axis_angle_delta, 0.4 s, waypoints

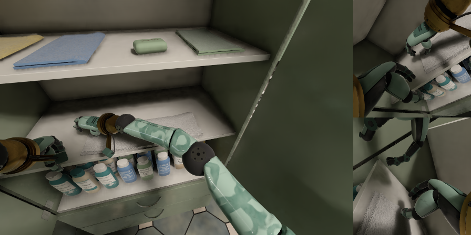R 519 212 974, 40 41 -82, 32 77 55, 32, tips 13 17 104, 18 62 105, 4 62 105. L 404 251 993, 5 6 -100, -97 -24 -6, 38, tips 13 -14 105, 18 -64 106, 4 -65 105. Camera 138 -14 1332, 72 -17 -67, -23 -97 0

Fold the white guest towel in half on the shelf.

right position: -2.6 -13.1 -0.1; rotation: -0.25 0.38 -0.89 24.8; gripper: 3.8; thumb: 0.0 -0.3 0.0; index: 0.0 0.2 0.0; middle: 0.0 0.2 0.0
left position: 1.6 -1.8 -0.9; rotation: 0.11 0.07 -0.99 4.0; gripper: 3.8; thumb: 0.0 0.0 0.0; index: 0.0 0.0 0.0; middle: 0.0 0.0 0.0
